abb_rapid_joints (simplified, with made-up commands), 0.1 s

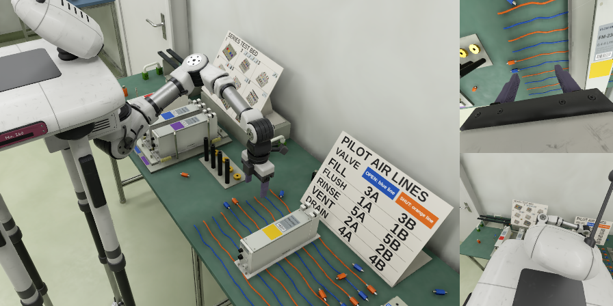R joints -15 109 90 112 72 83 -95, 576 -301 161, -1 1 -100, 0 -100 -1, 72. Torso joints 670. Base. Camera -15 -1045 1082, 42 64 -64, 84 -55 1
MoveAbsJ [-15.5,109.3,90.2,111.9,71.6,83.3,-95.3], v10, fine, tool0;
g_MoveTo 71.9;
Set_torso [670.2];
Set_base [0.0,0.0,0.0];

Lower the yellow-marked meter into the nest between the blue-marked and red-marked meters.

MoveAbsJ [-4.7,108.8,92.7,102.5,71.9,83.7,-96.4], v500, fine, tool0;
Set_base [-0.1,0.2,0.0];
